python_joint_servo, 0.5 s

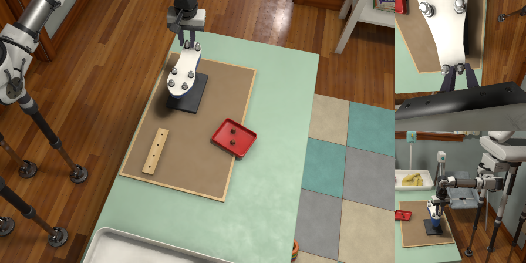R joints -76 111 90 85 69 92 -100, 715 292 182, 0 0 -100, -100 -1 0, 23. Torso joints 554. Camera 865 -550 1051, -7 51 -86, 99 14 0
arm.servo_j([-1.330, 1.933, 1.572, 1.487, 1.207, 1.597, -1.745])
arm.gripper.move(0.023)
torso.move(0.554)

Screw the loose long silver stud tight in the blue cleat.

arm.servo_j([-1.326, 1.924, 1.564, 1.482, 1.214, 1.609, -2.423])
arm.gripper.move(0.000)
